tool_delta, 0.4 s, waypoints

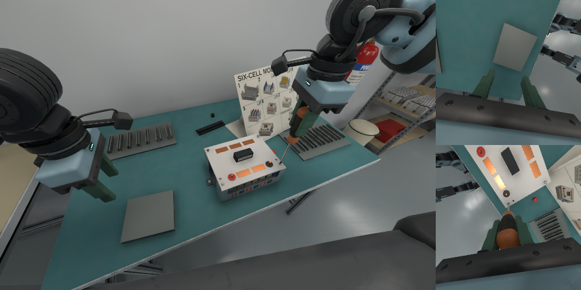R 197 229 276, 0 100 -1, -4 1 100, 29. L -232 285 153, 0 100 -1, 35 -1 -94, 52. Base. Head -9 47. Camera 477, 0 73 68, 100 0 0

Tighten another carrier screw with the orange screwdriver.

R499499494501500452471 L501500500 B500500500
